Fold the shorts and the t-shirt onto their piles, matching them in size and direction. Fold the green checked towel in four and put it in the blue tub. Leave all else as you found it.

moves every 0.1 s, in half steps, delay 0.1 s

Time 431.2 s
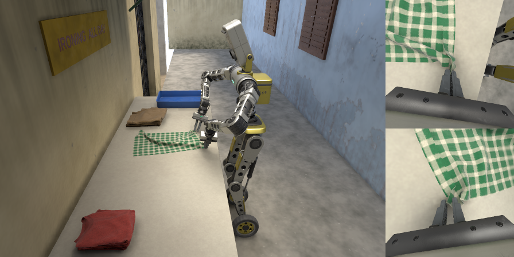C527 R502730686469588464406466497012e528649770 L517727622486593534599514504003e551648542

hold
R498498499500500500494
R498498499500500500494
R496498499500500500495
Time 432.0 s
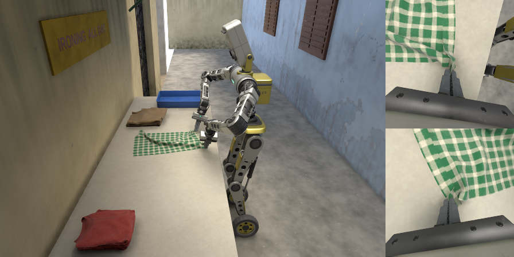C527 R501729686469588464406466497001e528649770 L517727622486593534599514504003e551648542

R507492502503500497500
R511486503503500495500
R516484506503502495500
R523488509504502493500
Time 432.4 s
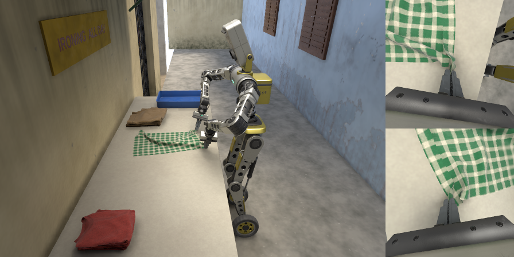C527 R504727687472590467405469497001e528647771 L517727622486593534599514504003e551648542

R527494510506502490500e496488501
R531498509506500490500e497488503
R531500507504500493500
R533502509504502493500
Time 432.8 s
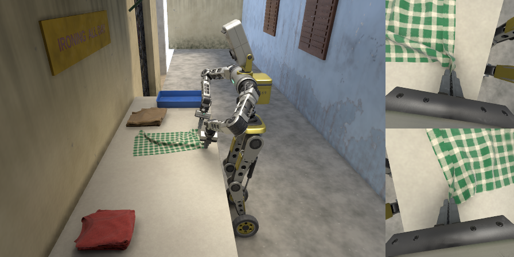C527 R510726689477593470403475496001e528646771 L517727622486593534599514504003e551648542

R531506509504502491500
R526510506502500493500
R522512505503500495500
R515512504
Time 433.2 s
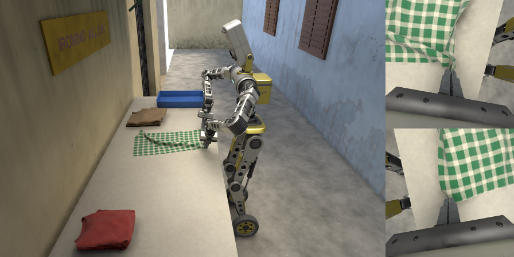C527 R516728691482594473402480496001e529647772 L517727622486593534599514504003e551648542

R511510503501500498500
hold
hold
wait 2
L501500498498500500500
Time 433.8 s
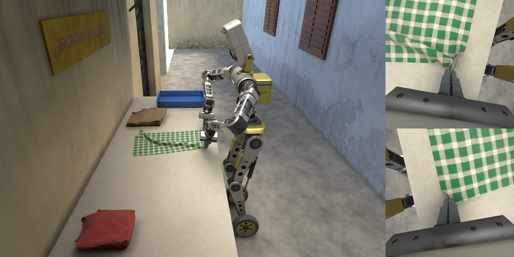C527 R518729691483595474402481496001e529648772 L517727622486593534599514504003e551648542

L504500493
L507502486498500500500
L508504484496500501500
L510504483496500501500
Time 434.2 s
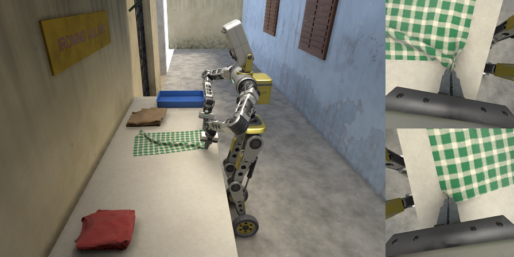C527 R518729691483595474402481496001e529648772 L518727620485593532599514504003e552647541

L512506483495500503500
L512508483493498504500
L513508487492498502500
L510508489494500501500
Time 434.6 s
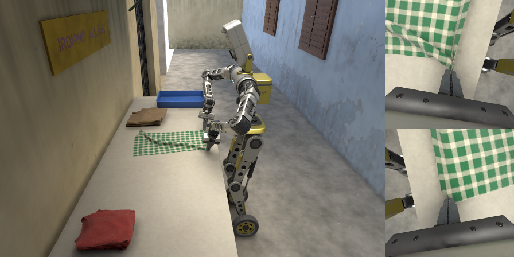C527 R518729691483595473402481496001e529648772 L521729616483595527598517504003e555647540

L506506492496500501500
hold
L502502500
hold
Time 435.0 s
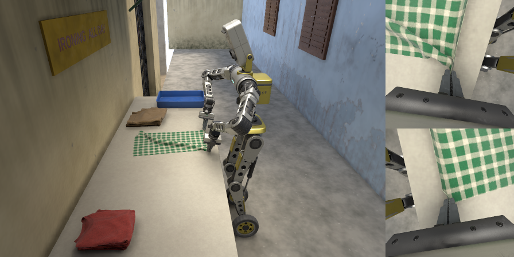C527 R518729691483595473402481496001e529648772 L522730615482595526598517504003e556647540

hold
R500500500500500500514 L500500500498500500513
hold
hold
hold
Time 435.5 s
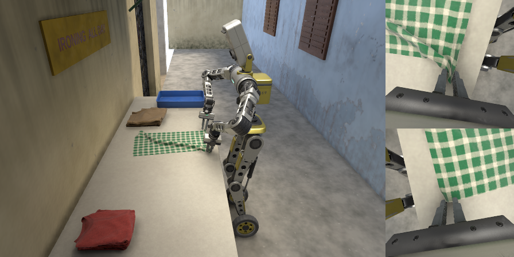C527 R518729691483595473402481496015e529648772 L522730615482595525598518504016e555647540

R500500500500500500509 L500498500502500500508
hold
R500500500500500500508 L500500500500500500508
hold
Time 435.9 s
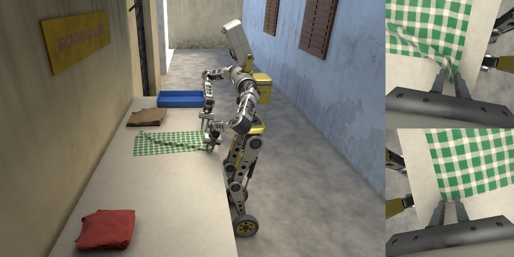C527 R518729691483595473402481496032e529648772 L522730615482595526598517504032e556647540

hold
hold
R502496500 L501496498
R506490501 L503490497
R506484501 L503482495
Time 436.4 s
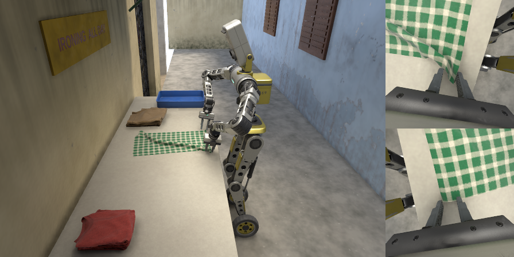C527 R518728691483595473402481496032e529647772 L522729615482595525598517504032e556647540

R506482499 L503476495
R503482497 L501474496
R501482498500500500504 L499476496500500500504
R498486499 L500480498
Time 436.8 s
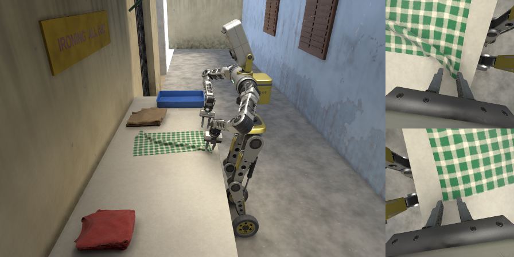C527 R519724691483595473402481496032e529646773 L522724614482595525598518504032e558644538

R498490500 L500486498
R500494500 L500492500
hold
L498500500
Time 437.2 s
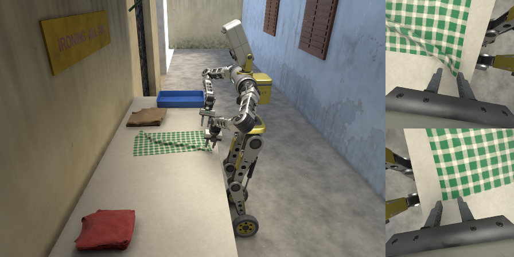C527 R519723691483595473402481496036e529645773 L523721613482595526598517504036e559643538

hold
hold
hold
R500502498503500497500 L504502501495500497500
R501502498507500496500 L509504502493500496500
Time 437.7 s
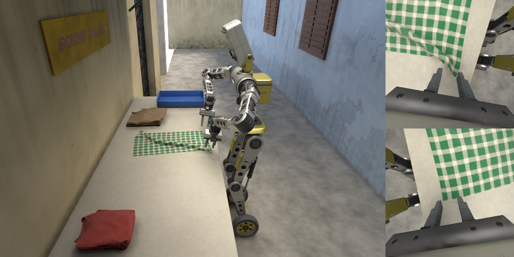C527 R519723691483595474402481496036e528645772 L522721613482595525598517504036e558643538

R503506495511502493500e471496474 L513508503490498494500
R504510493516502490500 L517514502486498491500
R504514493520502487500 L515518503480498486500
R504518493521504485496 L511522503480498484492
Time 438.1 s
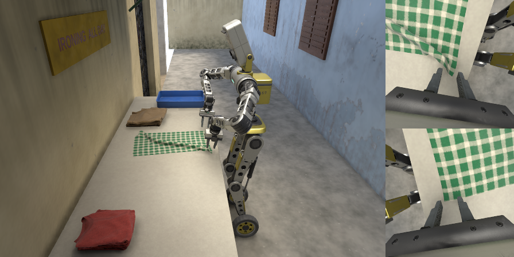C527 R520724689489598483401488496036e521645765 L525724614488598516599512503036e552647542

R503522495516502490500 L507524504486498491500e462518523
R501522498507500496500 L502526501493498496500
R502524500501500498500 L499524502
R500522500 L497522503
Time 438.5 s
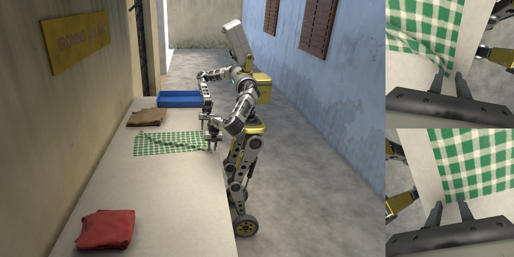C527 R520729689495600493400495496036e518648759 L526729615494600506600505504028e546651545

R500516500 L496516501
R500512500 L496510501
L498506500
hold
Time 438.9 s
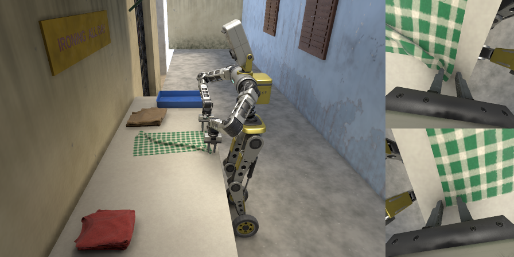C527 R520732689495600493400495496032e518649759 L526732615494600507600505504028e546652546

hold
R498504499500500500496 L498502500500500500497
R498504499500500500492 L498502500500500500494
R494504499 L496502499
R492504500499500502494 L496502499500500500497
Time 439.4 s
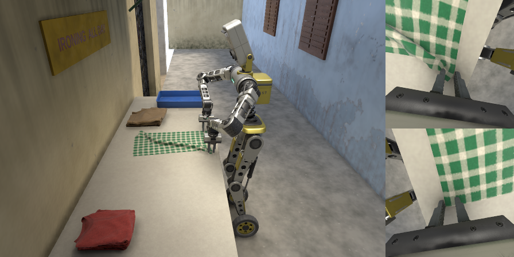C527 R520732689496600493400496496025e518649758 L526732615495600506600505504021e546652546

hold
R492504500500500500496 L496502501500500500497
hold
R492504500500500502494 L496502499500500500496
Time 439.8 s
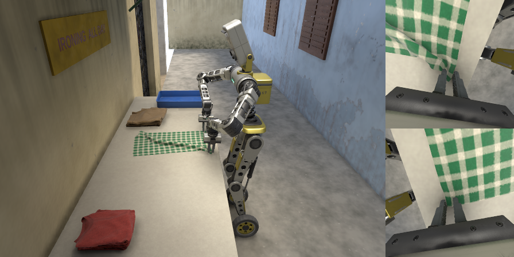C527 R519732688496600493400495496017e518649758 L525732615494600506600505504015e546652546

hold
R494504501498500500494 L496504499500500500494
R490504500498500500494 L494504499502500500494
R490504500 L492504500
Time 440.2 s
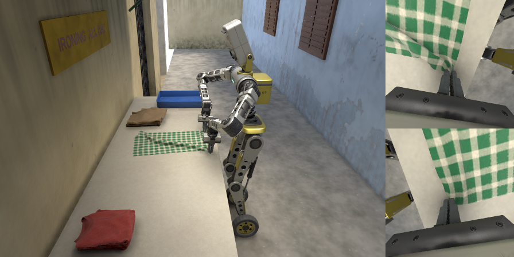C527 R518732688495600492400495496002e518649759 L524732615494600507600505504004e546652546

R492504500 L492504500500500500500
hold
hold
hold
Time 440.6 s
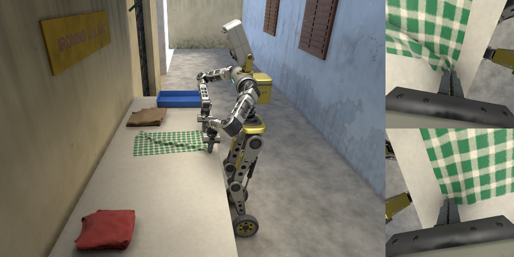C527 R518732688495600492400495496002e518649758 L524732615495600507600505504004e545652546

hold
R494490501500500502500 L494488499500500502500
R492472502501500504500 L490472500499500504500
R490450500500500508500 L486452501500500508495
R483436498498500511500 L480436501500500510500
R467430498497500513500 L463430499501500512500
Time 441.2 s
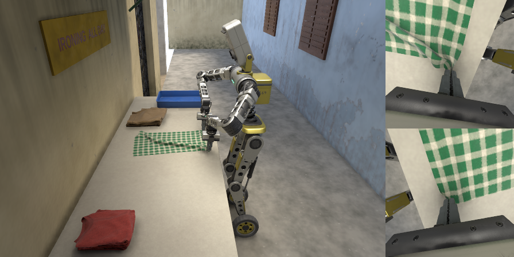C527 R516724688491599492401490496002e518644760 L521724615490599507599510504002e546648545

R451430500497500513500 L448430498503500514500
R442432500497500513500e499454513 L440432498503502514500
R438434499497500515500e498456507 L436436497502502516500
R436436497497500515500e500462508 L434436498502500516500
